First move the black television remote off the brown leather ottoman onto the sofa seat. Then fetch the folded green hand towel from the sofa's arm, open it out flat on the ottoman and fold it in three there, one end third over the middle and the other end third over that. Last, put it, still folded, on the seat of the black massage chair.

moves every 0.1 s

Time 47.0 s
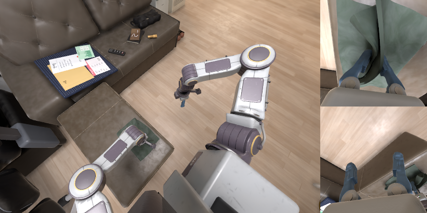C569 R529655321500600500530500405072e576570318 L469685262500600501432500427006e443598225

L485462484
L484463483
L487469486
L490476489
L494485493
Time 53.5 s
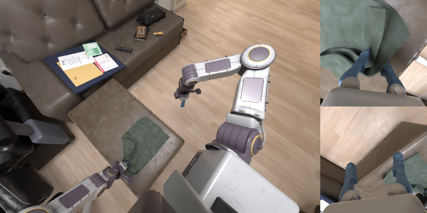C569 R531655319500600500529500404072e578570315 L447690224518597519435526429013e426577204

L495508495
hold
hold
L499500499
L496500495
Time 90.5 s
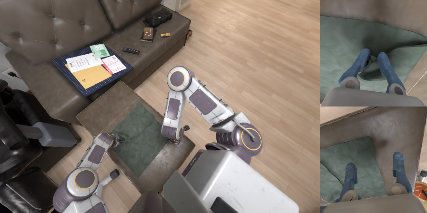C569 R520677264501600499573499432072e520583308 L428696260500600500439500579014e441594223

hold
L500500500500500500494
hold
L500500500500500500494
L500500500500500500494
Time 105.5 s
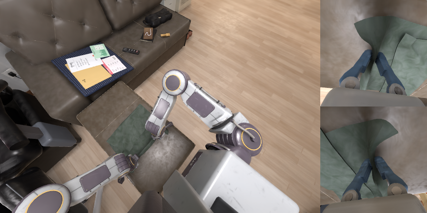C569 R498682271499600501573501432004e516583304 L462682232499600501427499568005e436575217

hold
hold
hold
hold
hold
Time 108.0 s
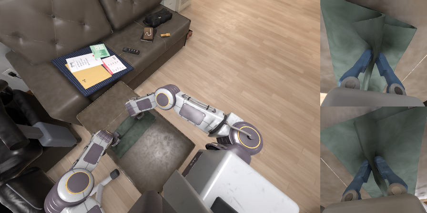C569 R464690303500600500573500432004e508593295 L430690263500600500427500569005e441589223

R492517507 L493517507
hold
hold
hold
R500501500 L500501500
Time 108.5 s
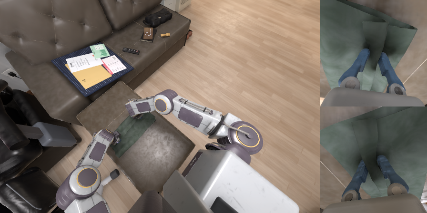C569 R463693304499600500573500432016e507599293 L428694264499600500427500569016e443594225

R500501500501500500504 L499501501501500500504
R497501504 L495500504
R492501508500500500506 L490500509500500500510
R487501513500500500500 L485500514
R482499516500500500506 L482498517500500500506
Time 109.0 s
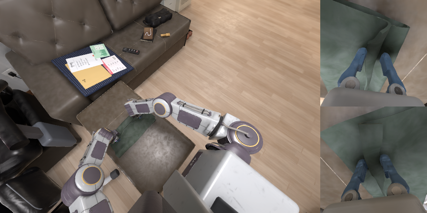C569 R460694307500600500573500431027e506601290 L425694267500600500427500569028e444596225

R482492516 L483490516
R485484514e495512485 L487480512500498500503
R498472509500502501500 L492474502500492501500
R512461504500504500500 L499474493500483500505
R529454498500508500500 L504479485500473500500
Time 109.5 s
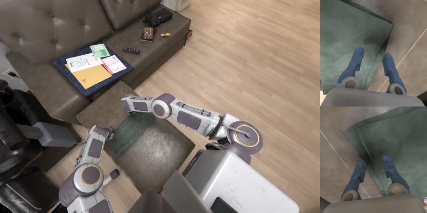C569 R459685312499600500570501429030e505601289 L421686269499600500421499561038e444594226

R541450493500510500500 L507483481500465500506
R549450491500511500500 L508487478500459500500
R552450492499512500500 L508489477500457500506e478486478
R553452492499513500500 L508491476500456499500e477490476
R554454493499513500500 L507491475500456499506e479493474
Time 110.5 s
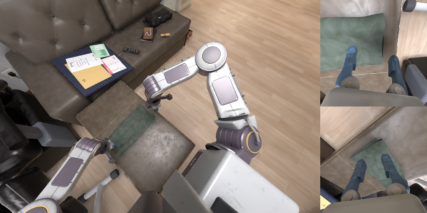C569 R493653307499600500546501411030e541569316 L427677251500600500412500452063e428584208

L505493480500465500500
R504498499 L504495485500473499500
L503496489500481499500
L502498494499489499500
L501499497
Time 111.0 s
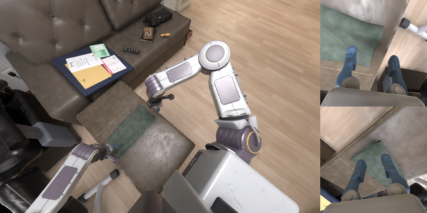C569 R495652307500600500545500411030e543568316 L428676245500600500432500427063e425583202

hold
L500500500500499500500
hold
hold
hold
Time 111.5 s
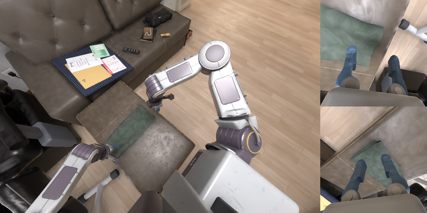C569 R495652307500600500545500411030e543568316 L428676245500600500433500426063e425583202

L497505503502501499500
L493512507504502497500
L487522512507503493500
L482530516510504491500
L481535517510504490500
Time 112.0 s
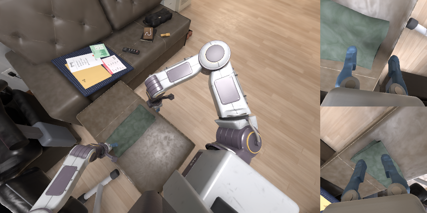C569 R495652307500600500545500411030e543568316 L424682249508599507431510428063e425587202

L484537515509503492500
L489536510506502495500
R500500500 L495533506
L498526502
L500520501
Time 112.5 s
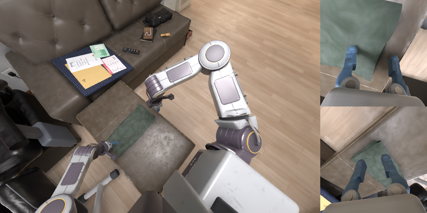C569 R495652307500600500545500411030e543568316 L421695253514598512430519431063e427599205

L500512500
hold
hold
hold
L500501500500500500492
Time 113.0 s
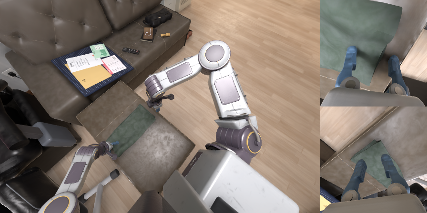C569 R495652307500600500545500411030e543568316 L421697253514598513430519431063e428601206

L501501502
L503501503500500500483
L505501505
L507500507501500500479
L507500506
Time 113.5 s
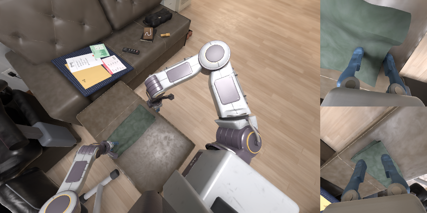C569 R495652307500600500545500411030e543568316 L423697254514598513430519431036e429601206

L505500504500500500490
L505501504
L505502505500500500490
L505502505500500500490
L505502505500500500490
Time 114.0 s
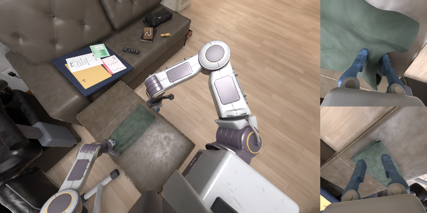C569 R495652307500600500545500411030e543568316 L424697256514598514430520431018e429601207

L505501504499500500490
L505502504499500500492
L504501503500500500493
L502501502500500501494
L501501501500500501495
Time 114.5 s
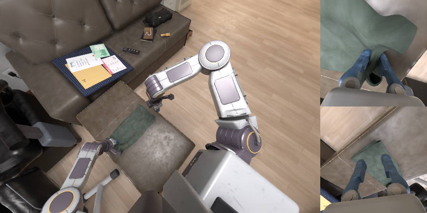C569 R495652307500600500545500411030e543568316 L426697257514598513430519431009e430601209

L501501500500500500495
L501501500500500500500
hold
hold
L503494502
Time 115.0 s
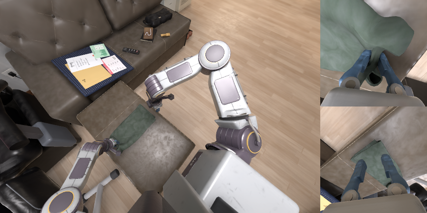C569 R495652307500600500545500411030e543568316 L426697257514598513430519431008e430601209

L505487505
L508475509
L511465512
L513457514
L514454514
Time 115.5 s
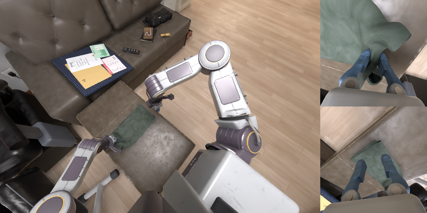C569 R495652307500600500545500411030e543568316 L429686261513598514430519431008e429594209

L515454514
L514456514
L512463512
L509471509
L506483505
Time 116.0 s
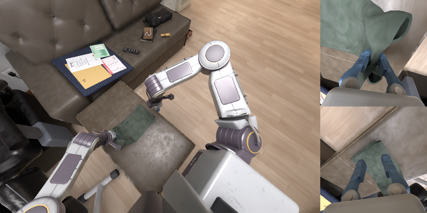C569 R495652307500600500545500411030e543568316 L434671266514598513430519431008e429584210

L503491503
hold
hold
hold
hold
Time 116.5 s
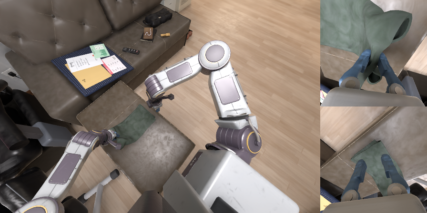C569 R495652307500600500545500411030e543568316 L435669266514598513430519431008e430582210

L503492502
L507483505
L514469510
L519457513e506477503
L524446517e510472506
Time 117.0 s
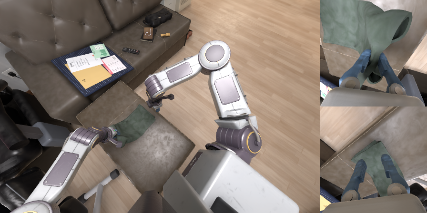C569 R495652307500600500545500411030e543568316 L439660269514598514430519431008e430578210

L527440518e513469507
L527435517
L525432515
L521430511
L518428507
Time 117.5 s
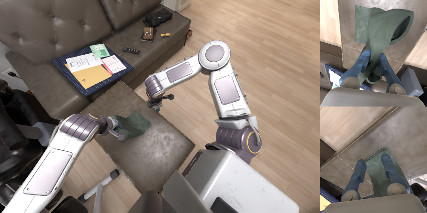C569 R495652307500600500545500411030e543568316 L449634275513598514430519431008e436564212

L513427503
L510426499
L505426495
L502426491e529457486
L497428485e531458482
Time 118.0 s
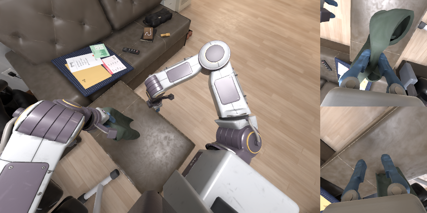C569 R495652307500600500545500411030e543568316 L452605274513598513430519431008e445548209

L493430478e531460478
L487434470e528463472
L482440462e525467468
L477448454
L473455448500499500500
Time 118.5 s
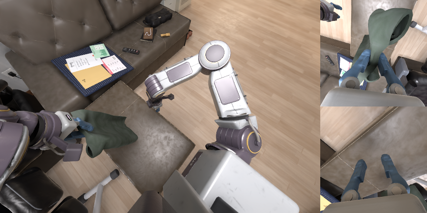C569 R495652307500600500545500411030e543568316 L445581260514598514430519431008e455534198

L469463443499498500500
L467470440
L466476438499498500500
L465479437
L465480437499498500500
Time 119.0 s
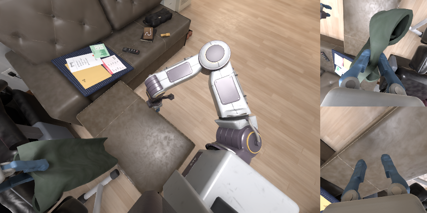C569 R495652307500600500545500411030e543568316 L432569237513598514432519429008e461527183

L464481437e520492496
L466482440e518495508
L469483445500499500500e514497514
L476486456e511499513
L482489467499499501500e506500509
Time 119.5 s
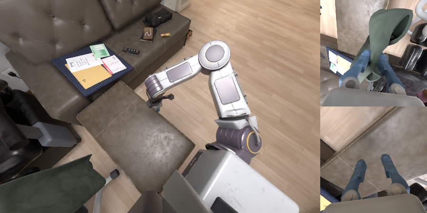C569 R495652307500600500545500411030e543568316 L420563216513598514433520428008e467525183

L489494480e503500505
Le501500503
hold
hold
hold
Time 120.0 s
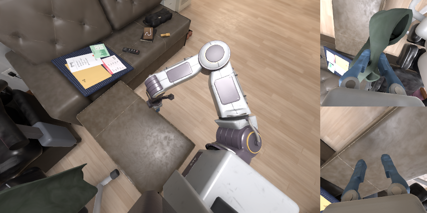C569 R495652307500600500545500411030e543568316 L418562212512598513433518428008e468525184

hold
hold
B505501500
B514502500
B524504500
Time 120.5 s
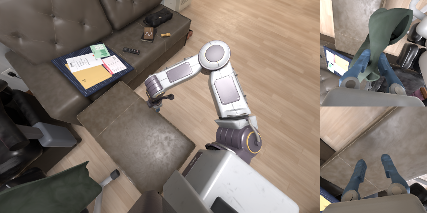C569 R493650306500600500546500411030e542566315 L417560211512598513434518427008e468523183

B533506500
B541508500
B549509500
B556510500
L499499501 B562511500
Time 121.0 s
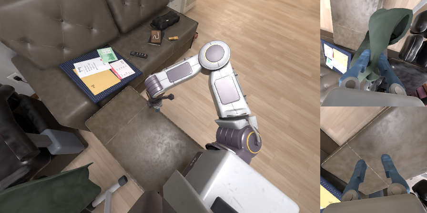C569 R491650309500600500546500411030e541566317 L415560213512598513434518427008e468523185

B566512500
B570513499
B572514499
B573514500
B572513500
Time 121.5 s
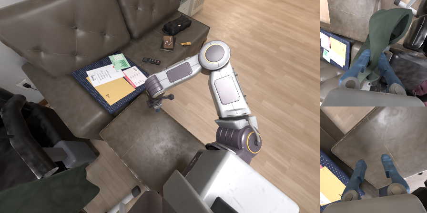C569 R492651307500600500548500412030e543567316 L418560210512598514436518426008e473524182

B570512500
B567512500
B563512500
B558511500
B552509500
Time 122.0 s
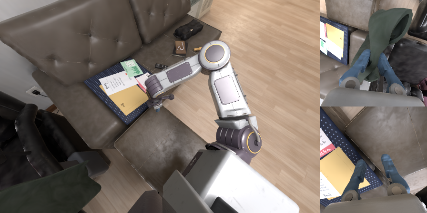C569 R490648303500600500547500412030e540564311 L414557207512598513434518427008e468521179

B544508500
B535506500
B526505500
B517503500
B508502500
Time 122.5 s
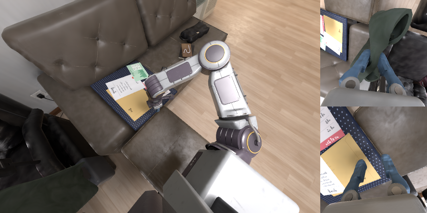C569 R496655308500600500546500411030e545571317 L421564212512598513434518427008e472528185

B505504500
B508512499
B515522499
B522532500
B528540500
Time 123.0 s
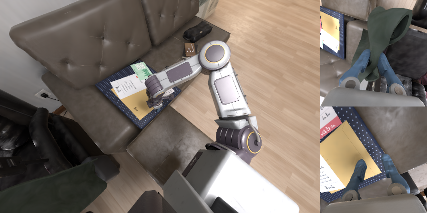C569 R492650305500600500545500411030e542566314 L415560210512598513433518428008e467523183

B533546500
B537551499
B540555500
B541557500
B541557500
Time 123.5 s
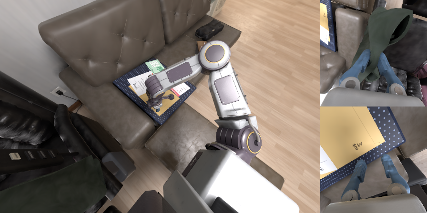C568 R488656307500600500546500411030e539572318 L412566212512598513434518427008e466529185

B539555499
B537552499
B533547499
B529541500
B523533500
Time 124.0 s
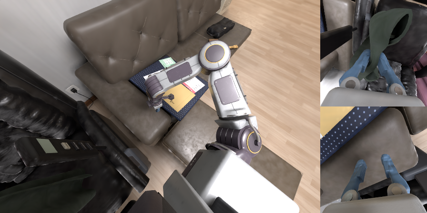C569 R494652305500600500547500412030e544568316 L419561209512598513434518427008e472525183

B517524500
B510514500
hold
hold
hold
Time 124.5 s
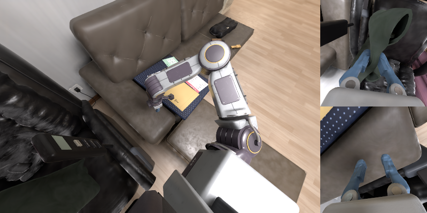C569 R494652306500600500546500411030e542567316 L418561211512598513434518427008e468524184

hold
hold
hold
hold
hold
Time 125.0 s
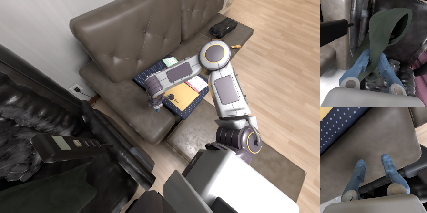C569 R494652306500600500546500411030e542567316 L418561211512598513434518427008e468524184

hold
hold
L500507504
L501516508
L502530515e477505476
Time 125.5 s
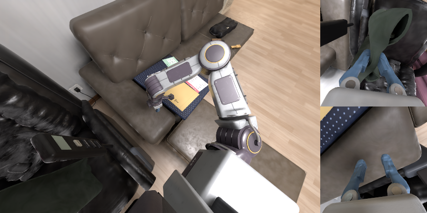C569 R494652306500600500546500411030e542567316 L418564212512598513434518427008e467525183

L503540521e466510464
L503550525e455517459
L501555525501499500500
L495556515
L487554502
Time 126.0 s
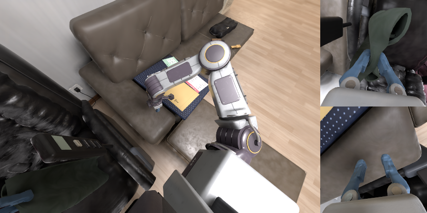C569 R494652306500600500546500411030e542567316 L418585220513598512434518427008e451531170

L480550487
L475546477
L473544471501500501500e478524477
L472542469e480524479
L471542468
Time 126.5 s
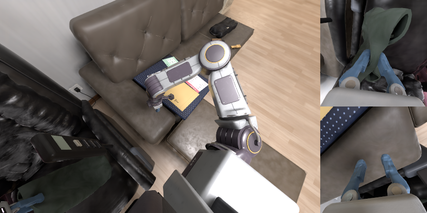C569 R494651306500600500546500411030e542567316 L408603211513598514434519427008e440540161

L471542467
L471542467
L471542467
L471542467
L471542467
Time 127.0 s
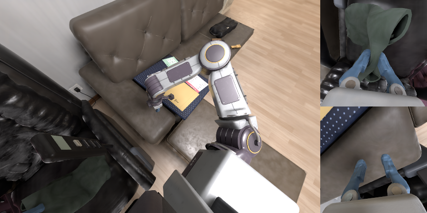C569 R494651306500600500546500411030e542567316 L396619199513598514434519427008e434549157

L471542467
L471542467
L471542467
L471542467
L471542467
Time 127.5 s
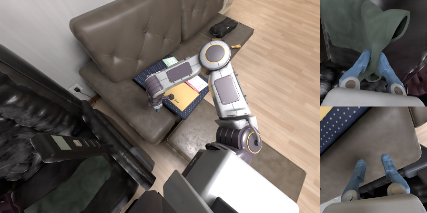C569 R494651306500600500546500411030e542567316 L385636186513598514434519427008e429557156

L471542466
L470541467
L471539467
L474535470
L477530473
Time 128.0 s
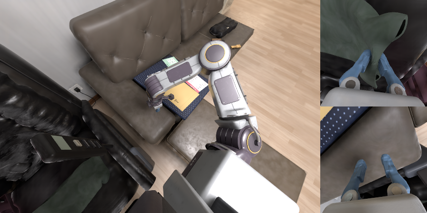C569 R494651306500600500546500411030e542567316 L374651174513598514434519427007e423569160

L478526476
L479523478
L482520481
L485516484
L491511489
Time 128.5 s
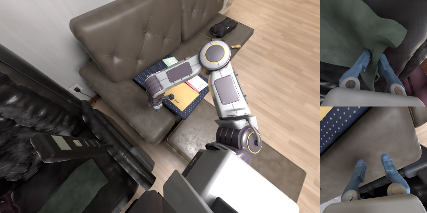C569 R494651306500600500546500411030e542567316 L367660166513598514434519427007e420581164

hold
L498502498
hold
hold
hold
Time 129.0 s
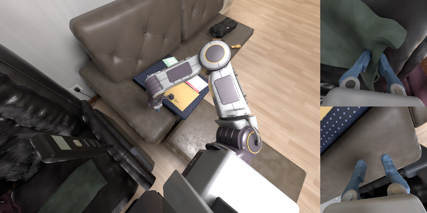C569 R494651306500600500546500411030e542567316 L366661165512598514434519427007e420583164

hold
L500500500500499500509
hold
hold
hold
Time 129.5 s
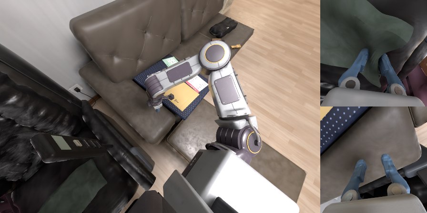C569 R494651306500600500546500411030e542567316 L366661165512598514435518427016e420583164

L498500498500500500511
L495499495
L492497491500500500523
L489494488
L490488488500500500513
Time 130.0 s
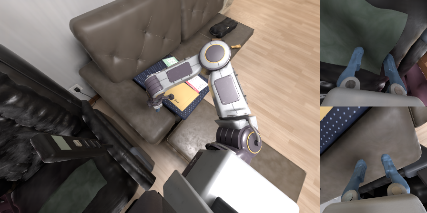C569 R494651306500600500546500411030e542567316 L364660163512598514435519427040e420586164

L492480491
L496469495
L502456498
L513450500499500501507
L529451500497500502500
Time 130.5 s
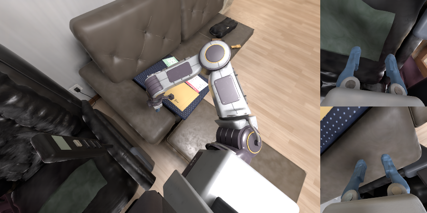C569 R494651306500600500546500411030e542567316 L364645161511598514435518426052e420579164

L544456500495500503509
L556461499494501504500e537439452
L558466499493502503509e540455449
L552472500494502503500
L541478501494502503500e533465480
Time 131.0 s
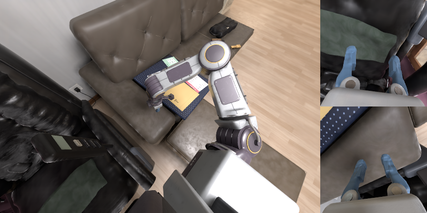C569 R494652306500600500546500411030e542567316 L383631160504600507434508425065e433556147

L534482501495502502505e536446514
L537481500495501502500e541433540
L544477498496500501500e546434554
L545477498497498501500e544448550
L537480499e536465540
